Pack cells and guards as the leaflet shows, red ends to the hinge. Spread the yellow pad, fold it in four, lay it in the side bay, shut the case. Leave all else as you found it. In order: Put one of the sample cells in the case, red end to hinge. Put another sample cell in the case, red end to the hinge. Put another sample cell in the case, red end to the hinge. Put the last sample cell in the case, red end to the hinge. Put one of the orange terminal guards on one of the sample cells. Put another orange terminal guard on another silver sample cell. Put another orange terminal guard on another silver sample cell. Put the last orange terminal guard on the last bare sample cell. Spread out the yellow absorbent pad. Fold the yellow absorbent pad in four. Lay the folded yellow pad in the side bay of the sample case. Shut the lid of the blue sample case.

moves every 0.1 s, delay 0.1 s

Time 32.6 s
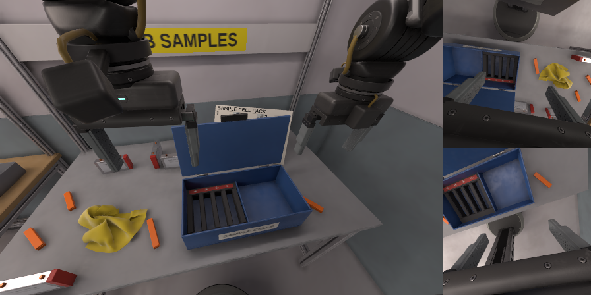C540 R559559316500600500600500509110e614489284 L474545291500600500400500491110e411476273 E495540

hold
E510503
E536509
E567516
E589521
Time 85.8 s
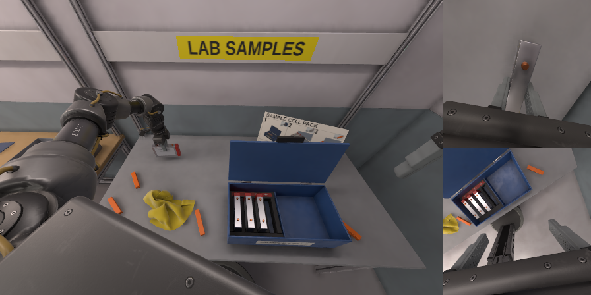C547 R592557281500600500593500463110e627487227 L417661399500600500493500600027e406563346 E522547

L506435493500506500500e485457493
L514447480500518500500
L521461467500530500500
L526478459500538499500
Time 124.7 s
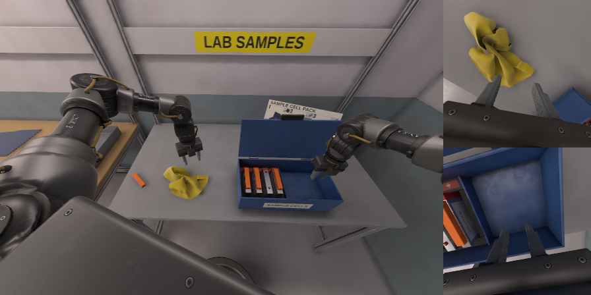C547 R609650341500600500600500497031e620556287 L460650365501600500591499542056e408554348 E522547

L435501506500490501500
L435500503500490501500
L436499499500490500500
L435499495500490500500
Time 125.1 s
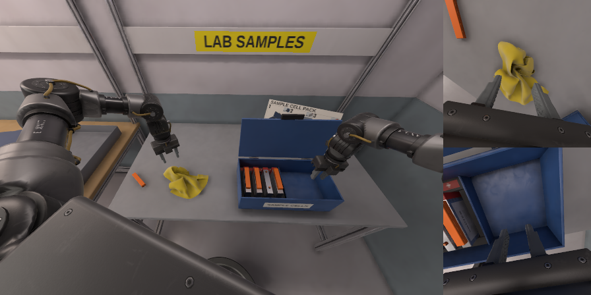C547 R609649341500600500600500497031e620555286 L432649368500600500584500555056e388553337 E522547

L435499492500490501500
L435500491500490501500e466500466
L436502489500491500500
L439508488500491500500
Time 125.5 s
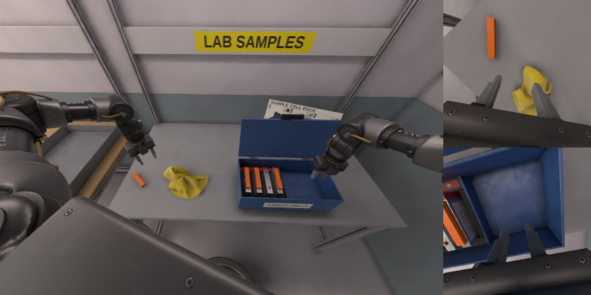C547 R609649341500600500600500497031e620555287 L404650365501600499575500567056e371554322 E522547

L452526489500492501500
L466542492501495501500
L482544495
L496533499500499500500
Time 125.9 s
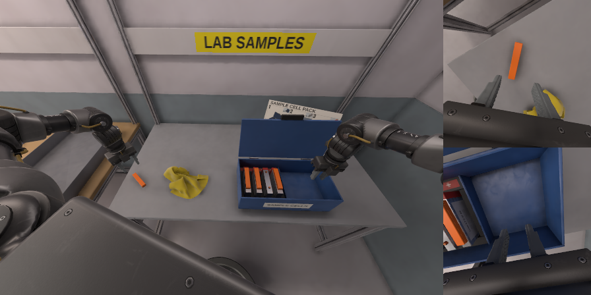C547 R609650341500600500600500497031e620556287 L383660361501600500567500574056e364558313 E522547

L501518500
hold
hold
hold
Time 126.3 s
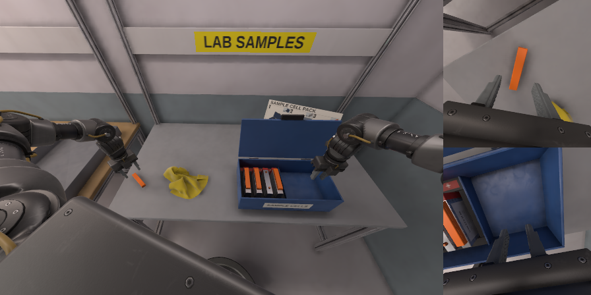C547 R609650341500600500600500497031e620556286 L381670360501600499566500575056e366561315 E522547

hold
hold
L501512502
L502525503501500500486
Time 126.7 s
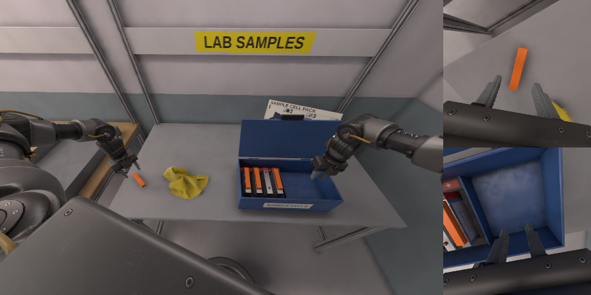C547 R609650341500600500600500497031e620556287 L381669360501600500566500575056e366561315 E522547

L502535502
L501539501
L500533500500500501500
L499522500
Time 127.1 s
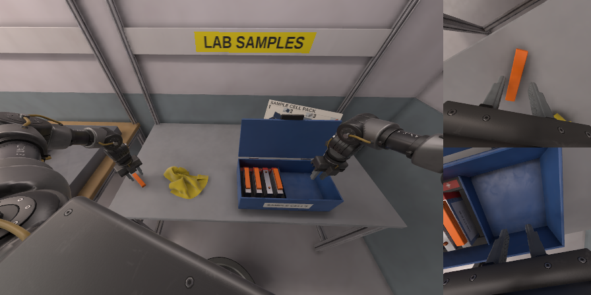C547 R609650341500600500600500497031e620556287 L382683361501600500566500575042e371567321 E522547

L500510500
hold
hold
L500500500500500500466
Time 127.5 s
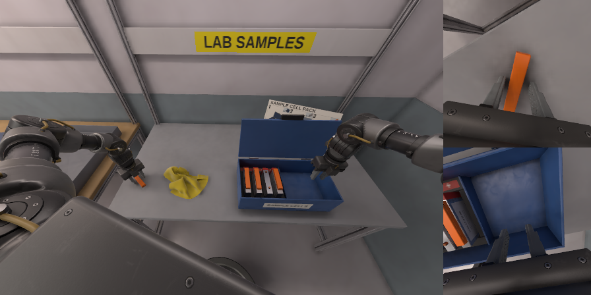C547 R609650341500600500600500497031e620556287 L382689361500600500566500575042e374571323 E522547

hold
hold
hold
hold
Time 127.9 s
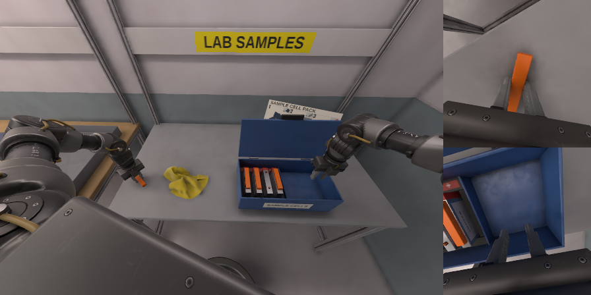C547 R609650341500600500600500497031e620556287 L382689361500600500566500575022e374571323 E522547

hold
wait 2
R512500505 L500488499
R524500511 L500475499
R530500513 L499459500
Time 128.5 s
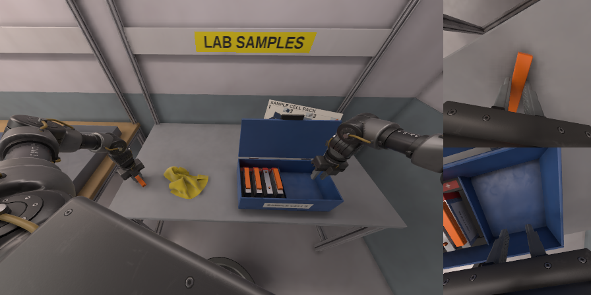C547 R611650342500600500600500497031e620556287 L382687361500600500566500575021e373570322 E522547

R528500511 L500448501
R517500507 L507442501500501499500
L518441503500502499500
R501500500 L536456509499505500500
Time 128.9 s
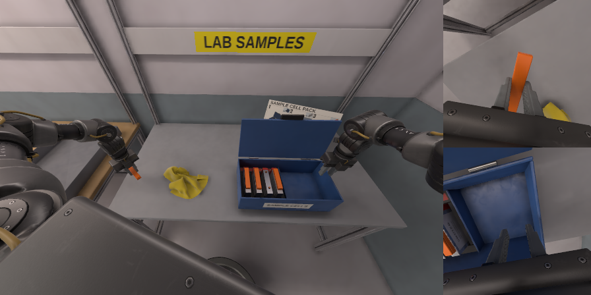C547 R621650347500600500600500497031e616558290 L383667362500600501566499575021e365560315 E522547

L552475515499508501500
L562490518499509501500e531493538
L566496517499509500500
L567498514500509500500
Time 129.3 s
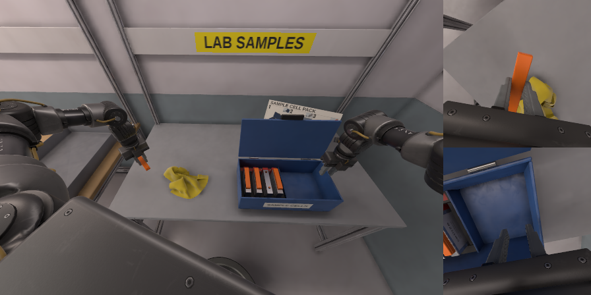C547 R621650347500600500600500497031e616558290 L402654367500600500574500568021e371557323 E522547

L565500510500509499500
L566499506500510499500
L567499501500510500500
L567499497500509500500e546500526
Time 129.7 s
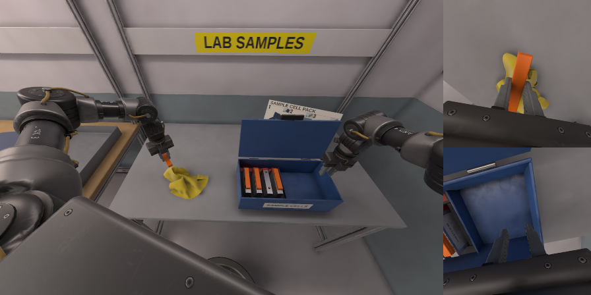C547 R621650347500600500600500497031e616558290 L431654372500600500582500557021e389557338 E522547

L567499495500509500500e549500524
L565497490500509500500e548501520
L564497484500509499500e548501517
L563496479500509499500e549501514
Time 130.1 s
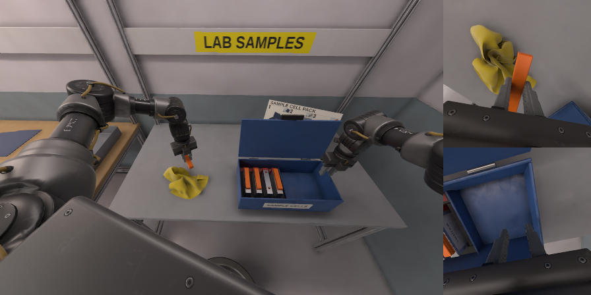C547 R621650347500600500600500497031e615558290 L459653369500600500589500545021e409557348 E522547

L562497476500509500500e552500511
L561498472500510500500e553501508
L561498470500510500500e556501505
L560498470500509500500
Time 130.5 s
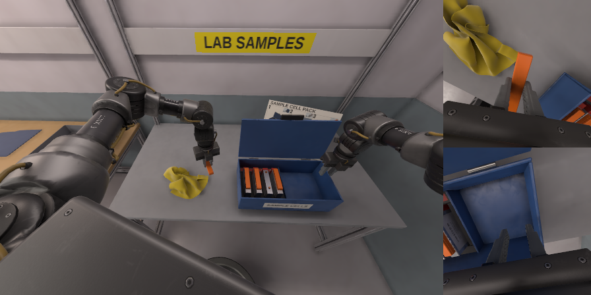C547 R621650347500600500600500497031e616558290 L486652360500600500595500532021e432558353 E522547

L560498472500509499500
L561497474500509499500e563495494
L564497477500509500500e569489488
L566496485500509500500e567492483
